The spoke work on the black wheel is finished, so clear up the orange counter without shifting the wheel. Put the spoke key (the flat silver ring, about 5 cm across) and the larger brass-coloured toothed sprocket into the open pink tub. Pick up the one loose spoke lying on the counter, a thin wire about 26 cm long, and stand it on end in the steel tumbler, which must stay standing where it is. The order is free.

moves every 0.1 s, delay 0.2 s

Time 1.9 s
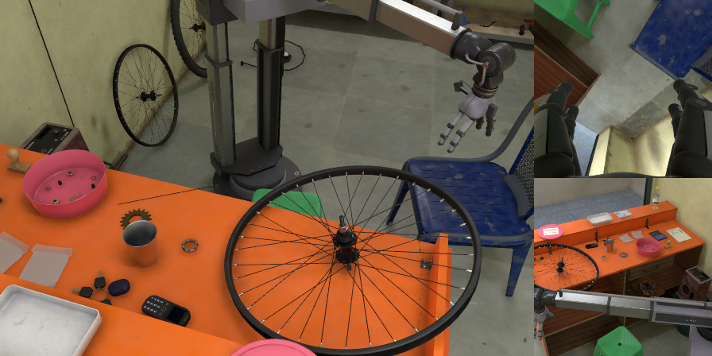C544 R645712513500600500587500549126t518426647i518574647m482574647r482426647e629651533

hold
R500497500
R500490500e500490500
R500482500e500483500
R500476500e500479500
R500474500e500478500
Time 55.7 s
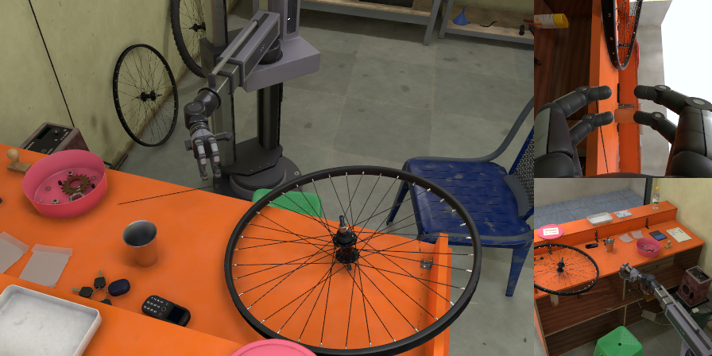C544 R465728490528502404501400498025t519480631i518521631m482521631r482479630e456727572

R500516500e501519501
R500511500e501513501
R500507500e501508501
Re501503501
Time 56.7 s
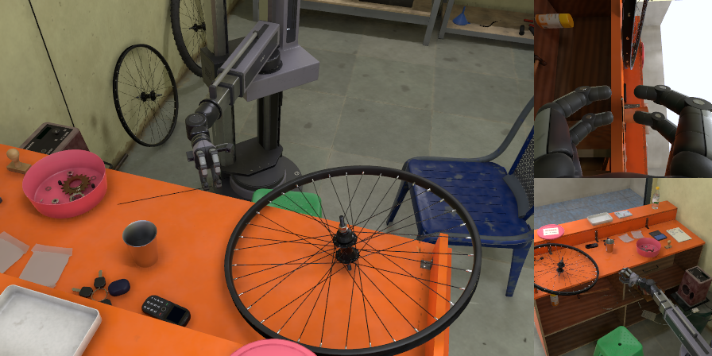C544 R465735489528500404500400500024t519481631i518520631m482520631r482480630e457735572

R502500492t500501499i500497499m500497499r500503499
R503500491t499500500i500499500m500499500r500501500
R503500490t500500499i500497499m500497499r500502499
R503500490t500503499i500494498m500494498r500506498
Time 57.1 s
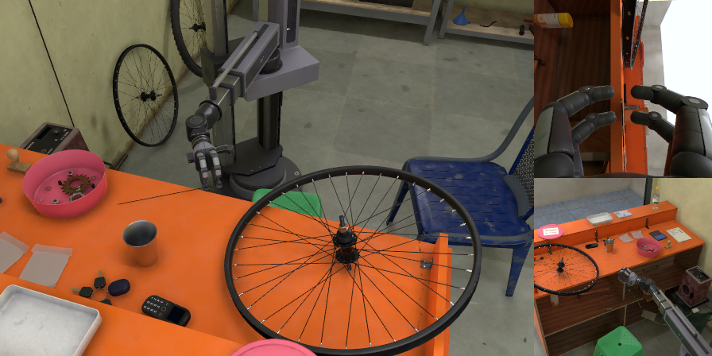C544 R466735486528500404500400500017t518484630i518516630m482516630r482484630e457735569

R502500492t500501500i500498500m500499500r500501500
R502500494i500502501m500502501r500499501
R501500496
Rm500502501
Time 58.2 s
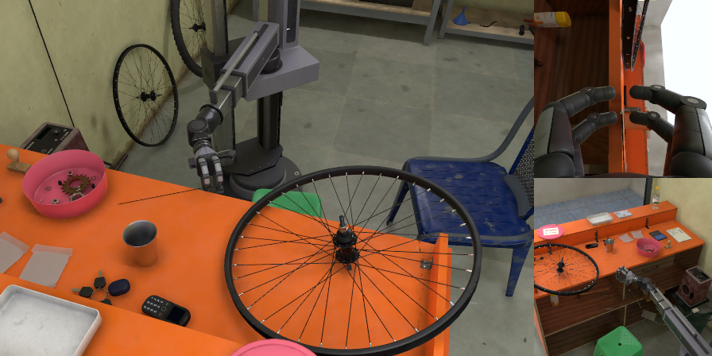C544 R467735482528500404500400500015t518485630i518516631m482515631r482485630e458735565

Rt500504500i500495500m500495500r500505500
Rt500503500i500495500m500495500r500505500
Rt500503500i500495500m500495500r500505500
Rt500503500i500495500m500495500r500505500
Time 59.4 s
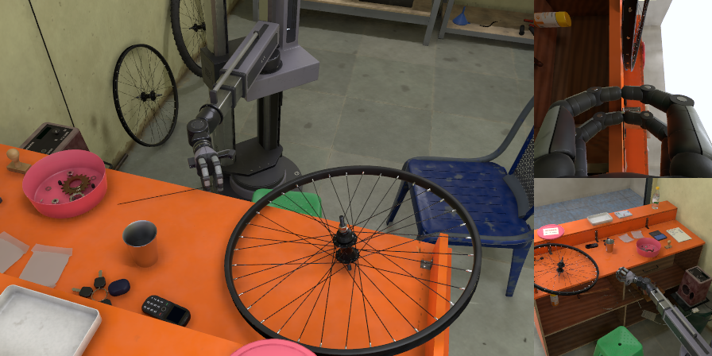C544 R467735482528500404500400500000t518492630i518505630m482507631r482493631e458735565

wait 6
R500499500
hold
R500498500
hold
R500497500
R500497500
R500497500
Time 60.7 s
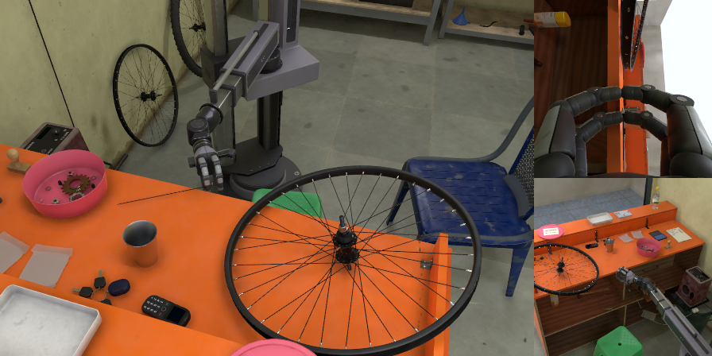C544 R467735482528500404500400500000t518492630i518505630m482507631r482492631e458734565

R500496500
R500495500
R500496500
R500496500
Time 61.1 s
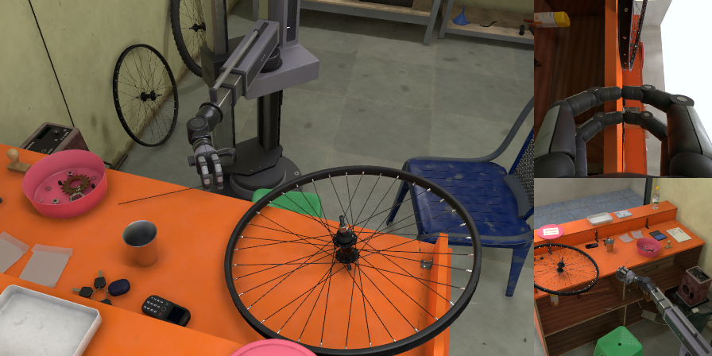C544 R467733482528500404500400500000t518492630i518505630m482507631r482492631e458732565

R500495500
R500494500
R500495500
R500495500
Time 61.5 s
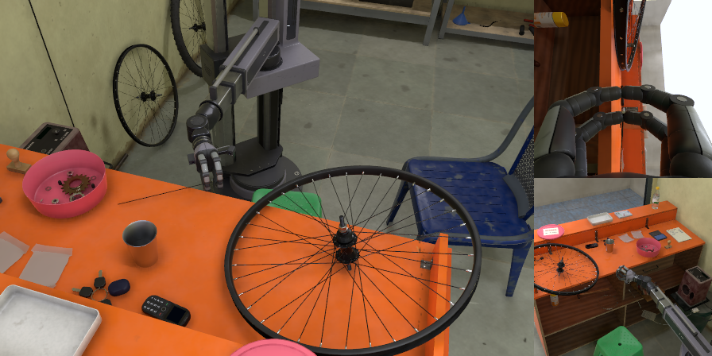C544 R467731482528500404500400500000t518492630i518505630m482507631r482492631e458730565

R500495500
R500495500
R500495500
R500495500
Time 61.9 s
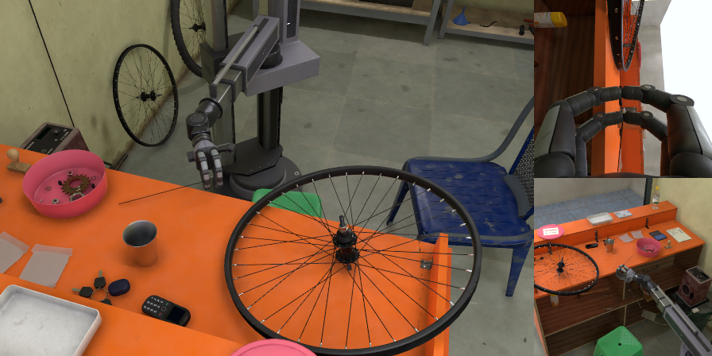C544 R467729482528500404500400500000t518492630i518505630m482507631r482492631e458728565

R500495500
R500495500
R500496500
R500496500
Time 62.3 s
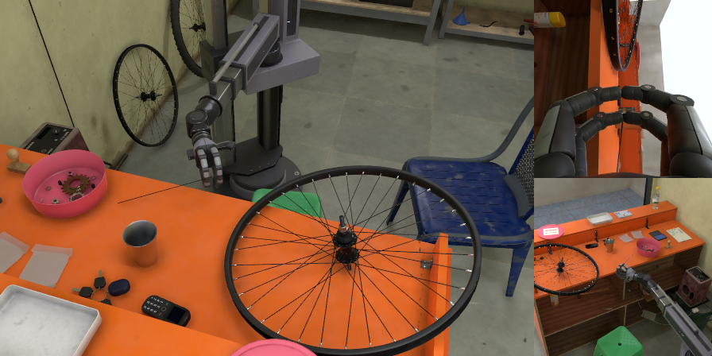C544 R467727482528500404500400500000t518492630i518505630m482507631r482492631e458726565

R500496500
R500497500
R500498500
R500497500
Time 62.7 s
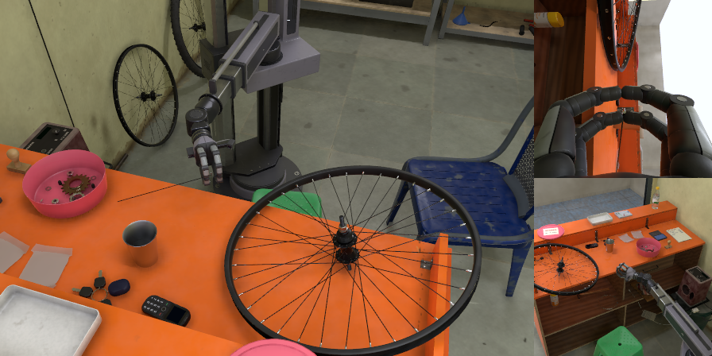C544 R467725482528500404500400500000t518492630i518505630m482507631r482492631e458725565

hold
hold
R500500500
hold
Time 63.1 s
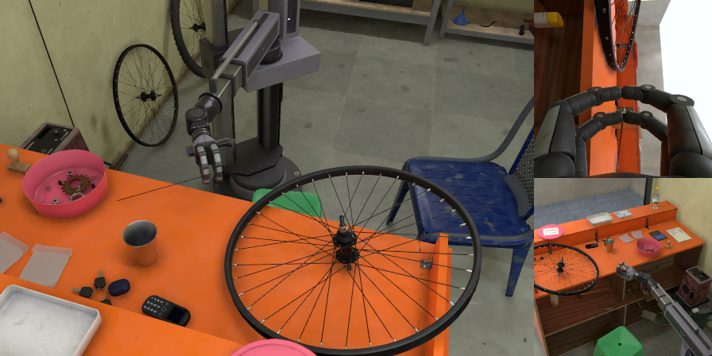C544 R467724482528500404500400500000t518492630i518505630m482507631r482492631e458724565

hold
hold
hold
hold
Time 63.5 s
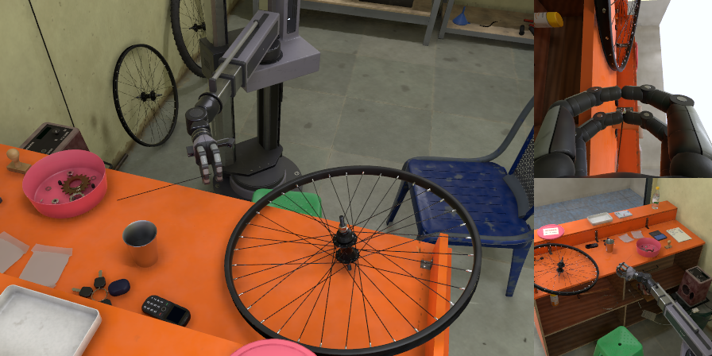C544 R467724482528500404500400500000t518492630i518505630m482507631r482492631e458724565

hold
hold
hold
hold
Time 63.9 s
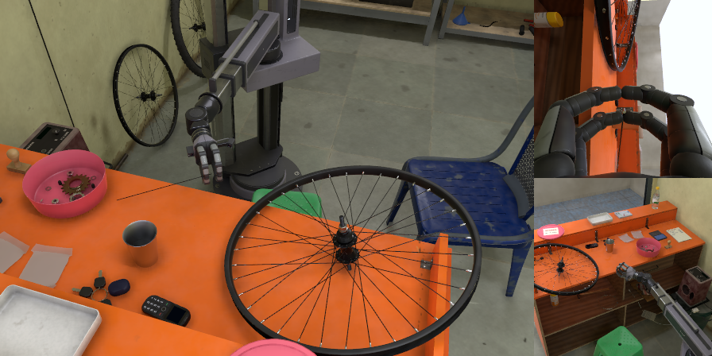C544 R467724482528500404500400500000t518492630i518505630m482507631r482492631e458724565

hold
hold
hold
hold
hold
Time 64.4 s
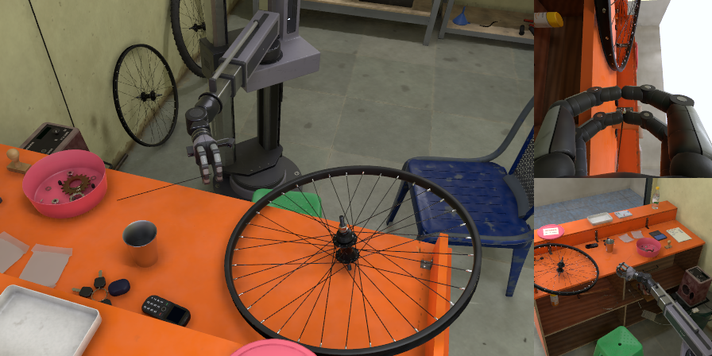C544 R467724482528500404500400500000t518492630i518505630m482507631r482492631e458724565

R500499500
R500497500
R500493500e501493500
R500489500e501489500
R500485500e501486500
R500481500e501482500
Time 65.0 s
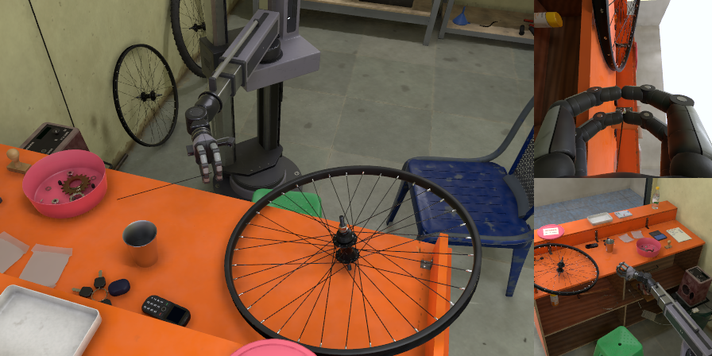C544 R467722482528500404500400500000t518492630i518505630m482507631r482492631e458721565

R500478500e501479500
R500475500e500478500
R500472500e500478500
R500472500500500500500e500478500
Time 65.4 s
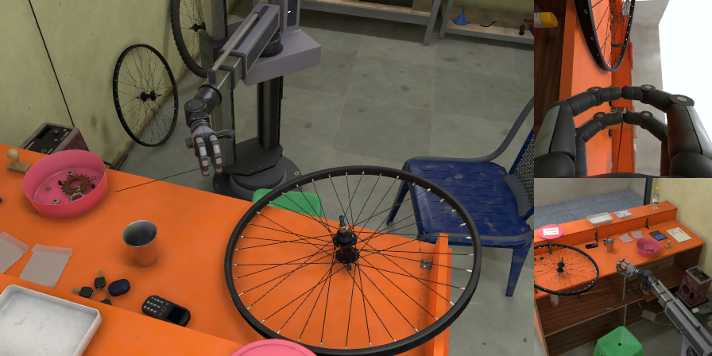C544 R467714482528500404500400500000t518492630i518505630m482507631r482492631e458712565

R500474500e500478500
R500474500e500479500
R500475500e500478500
R500476500e500478500
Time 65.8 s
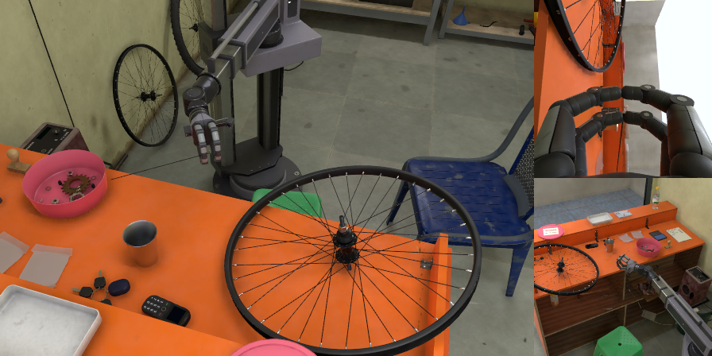C544 R467701482528498404500400502000t518492630i518505630m482507631r482492631e458702565

R500475500e500478500
R500475500e500478500
R500475500e500478500
R500476500e500478500
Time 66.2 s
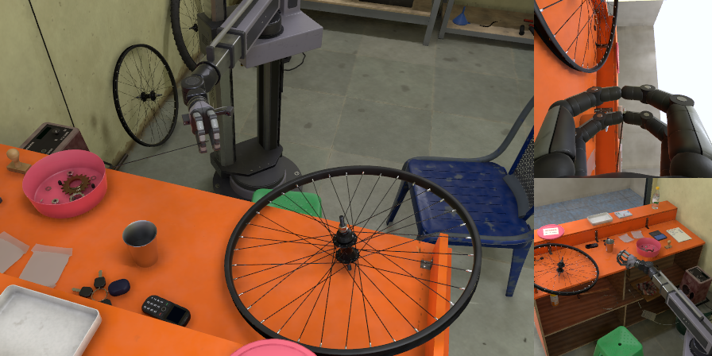C544 R467691482528498404500400502000t518492630i518505630m482507631r482492631e458692565

R500476500e500478500
R500476500e500478500
R500475500e500478500
R500475500e500478500
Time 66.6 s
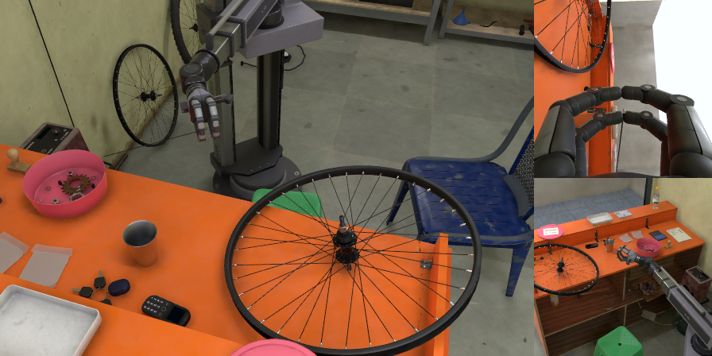C544 R467681482528498404500400501000t518492630i518505630m482507631r482492631e458682565

R500476500e500478500
R500476500e500478500
R499474500e500478500
R499475500e500478500
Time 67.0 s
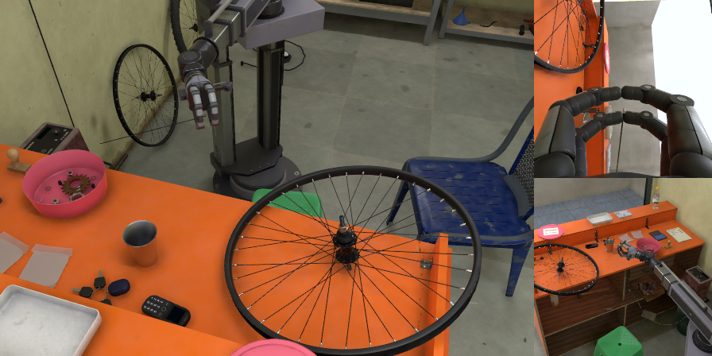C544 R467671482528498404500400502000t518492630i518505630m482507631r482492631e458672565

R500476500e501478500
R500475500e501478500
R500476500e501478500
R500476500e501478500
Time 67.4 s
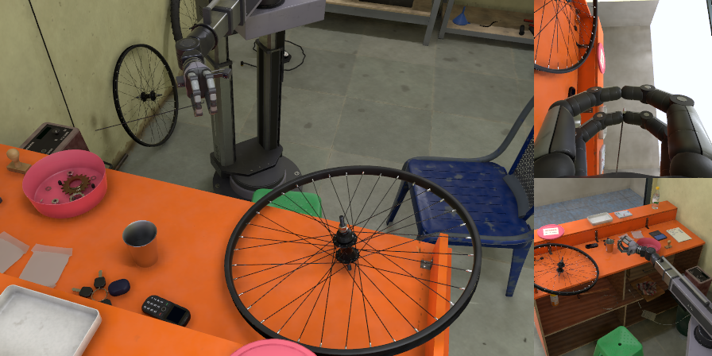C544 R467661482528498404500400502000t518492630i518505630m482507631r482492631e458662565

R500475500e501478500
R500475500e501478500
R500476500e501478500
R500479500e501478500
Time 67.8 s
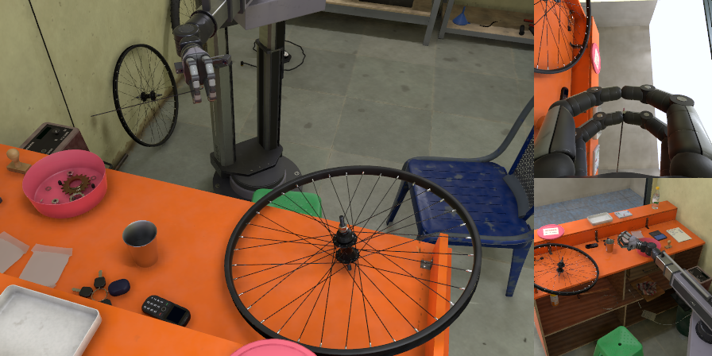C544 R467653482528498404500400502000t518492630i518505630m482507631r482492631e458652565

R500483500e501480500
R500488500e501486500
R500493500e501493500
R500497500
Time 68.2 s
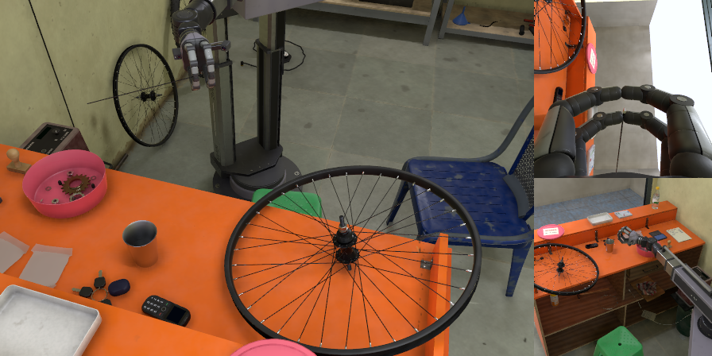C544 R467644482528500404500400500000t518492630i518505630m482507631r482492631e458644565

hold
hold
hold
hold
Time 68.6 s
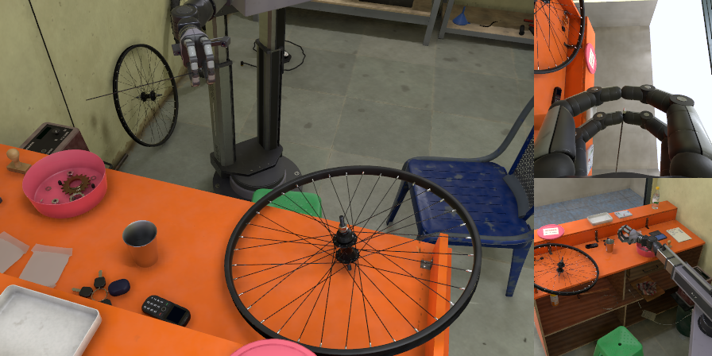C544 R467643482528500404500400500000t518492630i518505630m482507631r482492631e458643565

hold
hold
hold
hold
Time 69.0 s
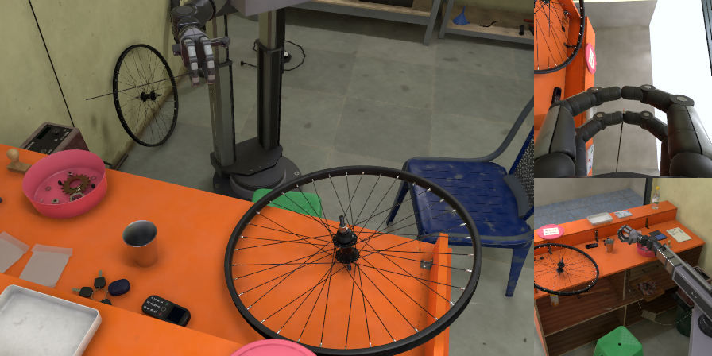C544 R467643482528500404500400500000t518492630i518505630m482507631r482492631e458643565

hold
R500500499
R500500498500500499500
R499500497501500498500
R498500495501500497500
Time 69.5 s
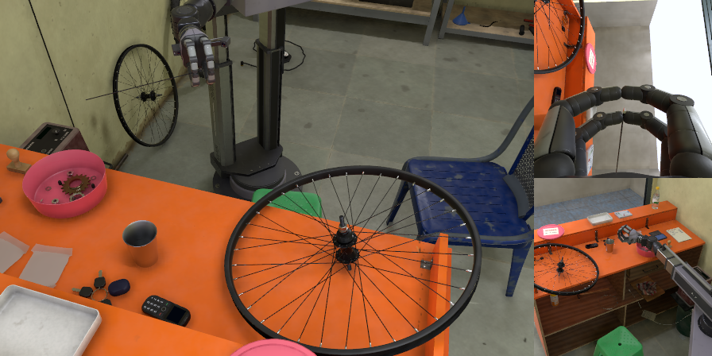C544 R467643482528500404499400500000t518492630i518505630m482507631r482492631e458643565

R498500493501500496500
R498500492502500495500
R497500490502501494500
R496500489502501494500
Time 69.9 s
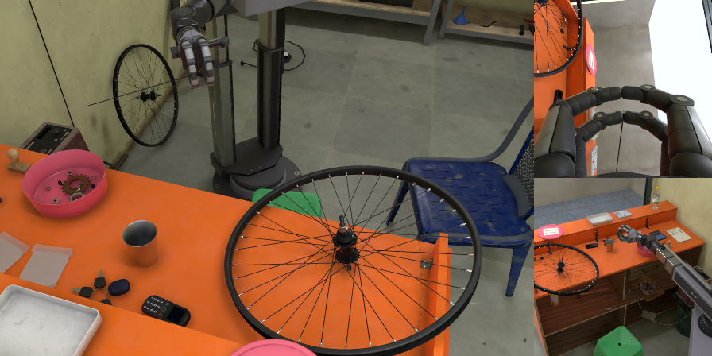C544 R466643479528500404494400498000t518492630i518505630m482507631r482492631e457643562

R496500487502500493500
R496499485502500492500
R496499484503500490500
R496500484503500490500
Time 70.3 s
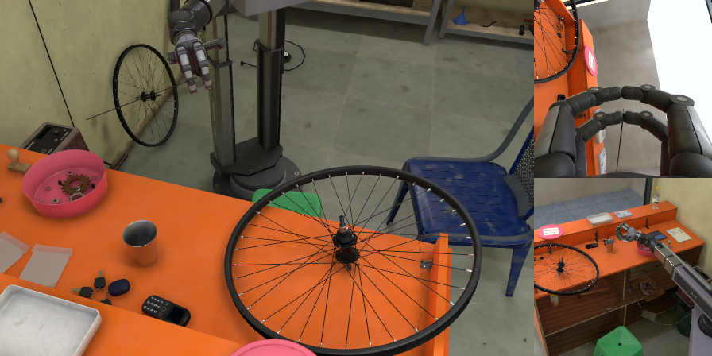C544 R465643474528500404483402495000t518492630i518505630m482507631r482492631e456643556

R495500484503500490500
R495500483503500490500
R495500483503500491500
R496500483503500490500
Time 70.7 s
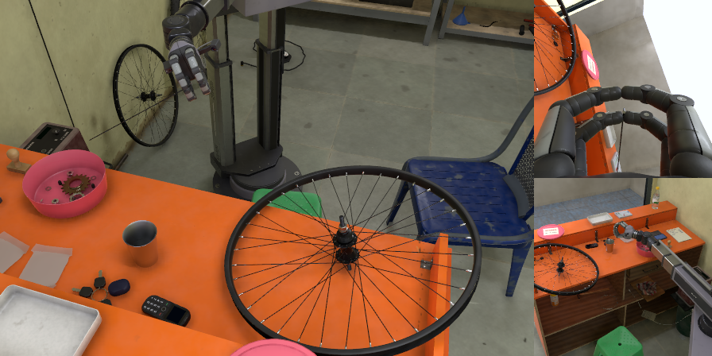C544 R463643466528500404468406491000t518492630i518505630m482507631r482492631e454643549

R496500483503500490500
R495499483503500490500
R495499482503500490500
R495500483503500490500
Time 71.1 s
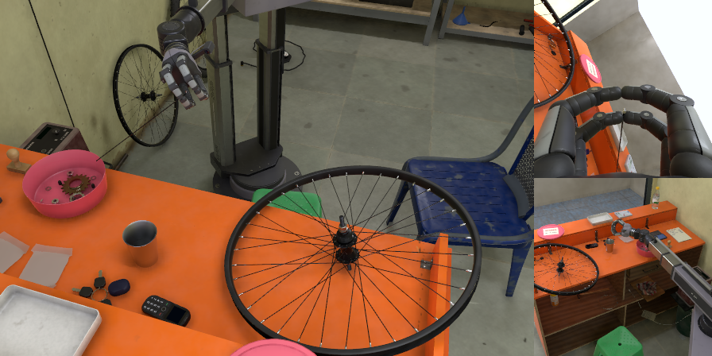C544 R461643458528500404453413487000t518492630i518505630m482507631r482492631e451643542

R495500483503500491500
R495500483503500491500
R496500482503500490500
R496500483503500490500
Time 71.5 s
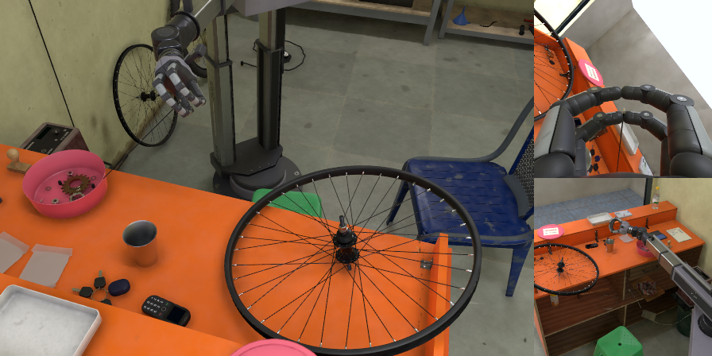C544 R459643452528500404442420483000t518492630i518505630m482507631r482492631e449643534

R496499483503500490500
R495499483503500490500
R495500483503500491500
R496500483503501491500
